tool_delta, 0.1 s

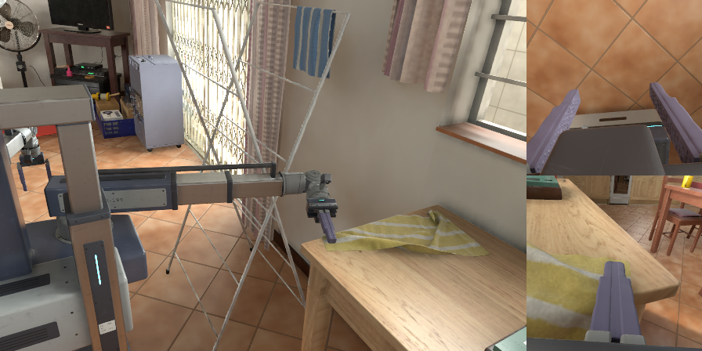R 207 571 836, 11 18 -98, -99 0 -11, 0. L -871 766 1398, 0 100 0, 88 0 47, 80. Camera 1343, 2 43 90, 100 -5 0

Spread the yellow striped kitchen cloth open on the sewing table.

R498514500490499502500 L500500500
